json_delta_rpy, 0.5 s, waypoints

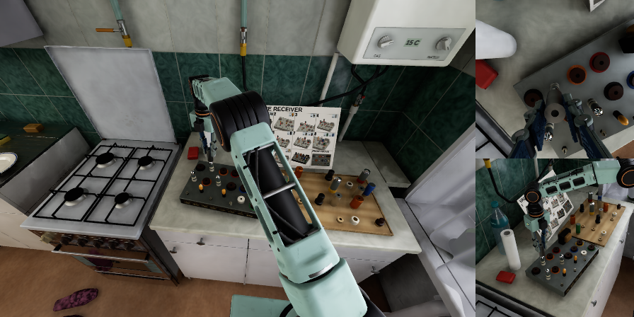R 605 325 170, 0 0 -100, -36 -93 0, 26. Base. Camera 2 143 712, 72 7 -69, 10 -100 0

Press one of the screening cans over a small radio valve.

{"arm": {"position": {"x": 0.0, "y": -1.1, "z": -33.4}, "grip": 0.14}, "base": {"forward": -0.6, "left": -0.1, "turn_left": 0.0}}
